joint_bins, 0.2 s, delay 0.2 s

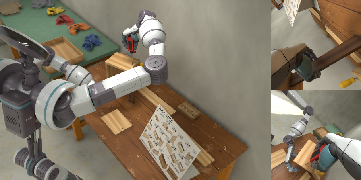R joints 118 44 -93 83 126 -76 -53, 726 -170 524, 2 -5 -100, -1 100 -5, 35, tips 19 30 153, 29 85 154, 5 86 154. L joints 85 23 -113 101 -46 -52 33, 723 -151 220, 100 -5 0, 5 100 0, 43, tips 21 -32 153, 30 -95 154, 5 -95 154. Torso joints 541. Base. Camera -608 -969 1500, 65 38 -66, 49 -87 -1

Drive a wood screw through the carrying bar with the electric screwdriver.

128 128 128 128 128 128 128 43 128 128 128 128 128 128 128 128 128 128 128 128 128 128 128 128 60 128 128 128 128 128 128 128 128 128 128 128 128 128
